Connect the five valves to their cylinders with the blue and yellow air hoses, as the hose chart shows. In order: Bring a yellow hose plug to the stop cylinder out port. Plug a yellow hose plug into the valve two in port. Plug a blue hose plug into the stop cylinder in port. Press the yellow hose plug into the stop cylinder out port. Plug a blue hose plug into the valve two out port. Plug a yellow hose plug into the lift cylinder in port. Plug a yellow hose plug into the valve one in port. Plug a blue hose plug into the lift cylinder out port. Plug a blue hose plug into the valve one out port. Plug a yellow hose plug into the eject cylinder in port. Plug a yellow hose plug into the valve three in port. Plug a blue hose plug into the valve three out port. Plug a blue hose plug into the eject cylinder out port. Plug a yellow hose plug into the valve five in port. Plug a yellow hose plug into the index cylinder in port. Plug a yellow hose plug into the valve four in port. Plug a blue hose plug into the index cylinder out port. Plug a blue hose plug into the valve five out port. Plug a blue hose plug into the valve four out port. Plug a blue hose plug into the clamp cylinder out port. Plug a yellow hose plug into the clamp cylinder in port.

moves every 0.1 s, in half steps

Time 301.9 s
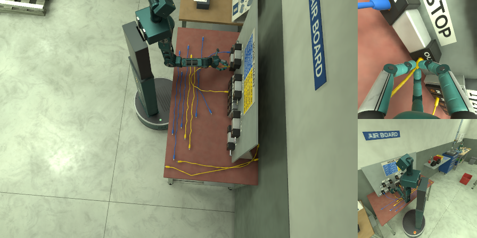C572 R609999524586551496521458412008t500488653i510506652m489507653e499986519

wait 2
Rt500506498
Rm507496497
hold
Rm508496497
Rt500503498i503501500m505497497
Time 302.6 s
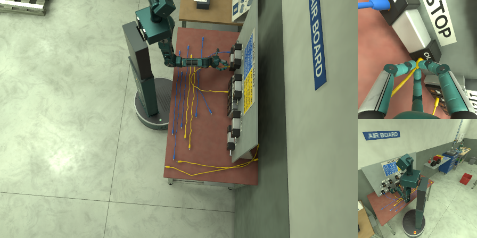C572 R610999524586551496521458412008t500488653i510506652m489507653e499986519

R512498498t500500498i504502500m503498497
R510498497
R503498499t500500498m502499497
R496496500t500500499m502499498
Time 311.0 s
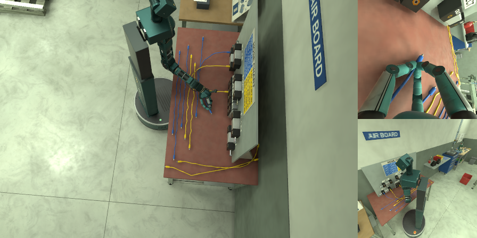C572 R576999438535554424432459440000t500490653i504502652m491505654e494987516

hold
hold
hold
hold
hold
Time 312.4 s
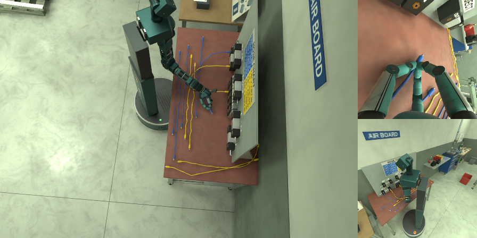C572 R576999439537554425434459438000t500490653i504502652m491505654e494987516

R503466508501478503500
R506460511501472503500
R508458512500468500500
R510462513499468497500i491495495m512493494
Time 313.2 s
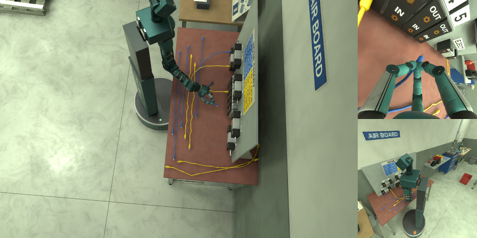C572 R580999445566554447466458416000t500490654i504502652m491505654e496986512

R518478526500464500500
R519480529498466499500
R518480531499468497500
R519484533501470498500
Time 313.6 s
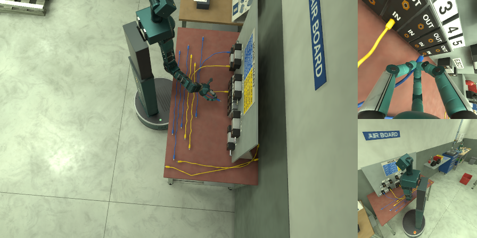C572 R585999453579552467490458410000t500490654i504502652m491505654e498986508

R520484536501472498500
R523484546499472497500
R523486556499474497500
R523486561499476497500
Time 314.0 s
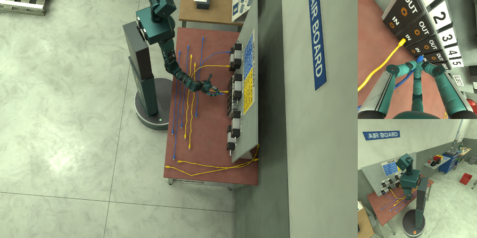C572 R590999464584551483507457410000t500490654i504502652m491505654e501985506

R522488560499478497500
R521492545501484498500
R519498527501492498500
R517506511501496498500
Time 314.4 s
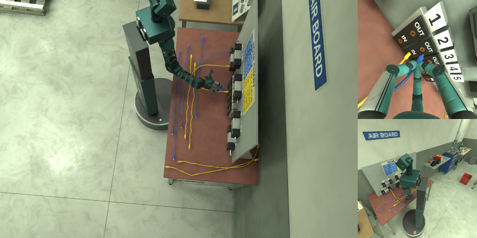C572 R594999472586549491515457411000t500490654i504502652m491505654e502985507

R514514503
R511512500
R508510501
R504504500
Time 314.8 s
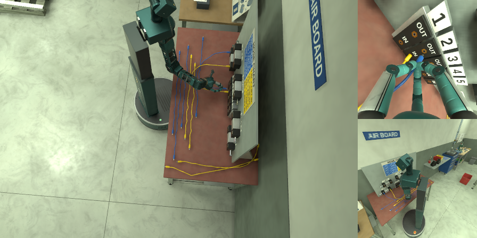C572 R596999472587549491516457411000t500490654i504502652m491505654e503985507

hold
hold
hold
R504500500499498502500
R510502497500496504500
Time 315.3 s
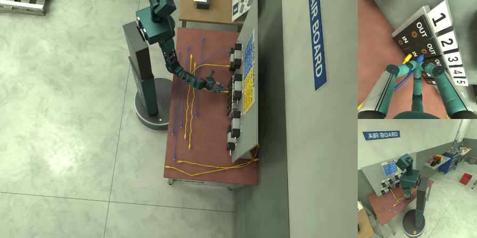C572 R597999472586550492517457411000t500490654i504502652m491505654e503985506

R514502497500494504500
R514500497500494504500
R512500498
R510500497
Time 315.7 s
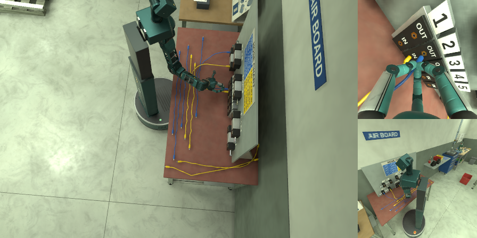C572 R599999472585552495521458412000t500490654i504502652m491505654e507984503

R507500498
R506500500
R508500501t500508496i493496496m510494494
R511500500
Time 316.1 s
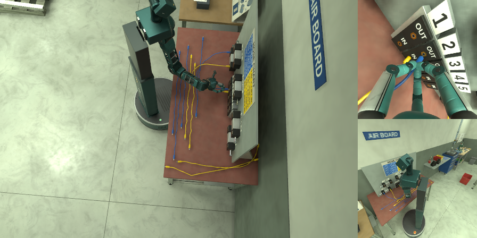C572 R600999472585552495521458412000t500490654i504502652m491505654e507983503

R513500499
R515500500
R516498498
R518498498
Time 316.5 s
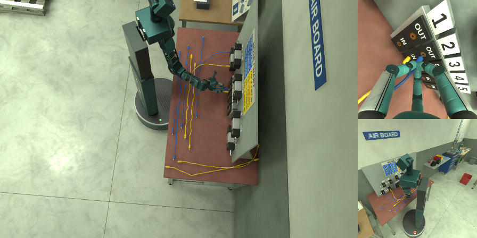C572 R601999472585553495521458412000t500490653i504502652m491505653e508983502

hold
hold
hold
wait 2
R507500498
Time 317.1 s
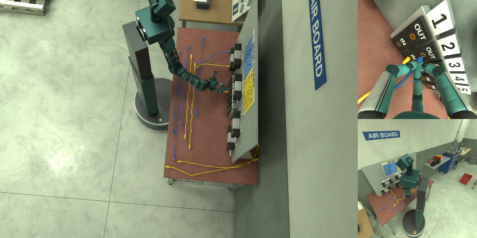C572 R601999472585553495521458412000t500490653i504502652m491505653e508983502

R498500499
R493500502
R488498502
hold
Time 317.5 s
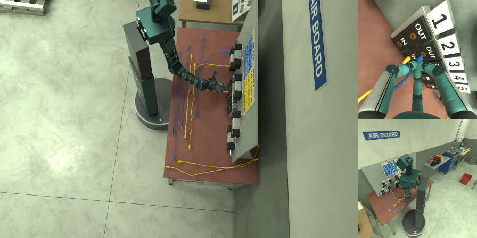C572 R600999472585552495521458412000t500491653i504502652m491505653e507984503

R494500500
hold
hold
hold
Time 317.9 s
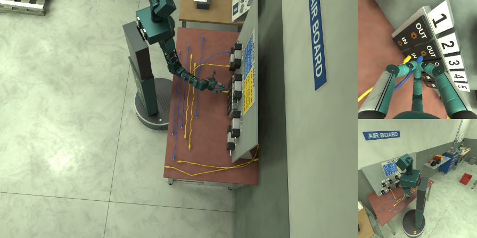C572 R599999472585552495521458412000t500491653i504502652m491505653e507984503

R500500500499498497500
R499500502500496496500
R499500502500496496500
R502498501500496496500
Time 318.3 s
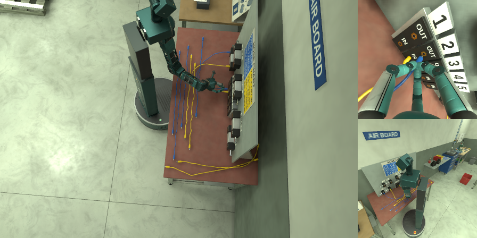C572 R599999472587550496521457412000t500491653i504502652m491505653e506984503

R506498500
R508500501
R508500501
R506500500
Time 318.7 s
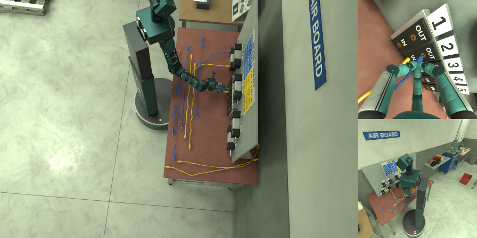C572 R601999472587549497522456413000t500491653i504502652m491505653e507983503

R504500500
R504500500
R507500498
R509500499
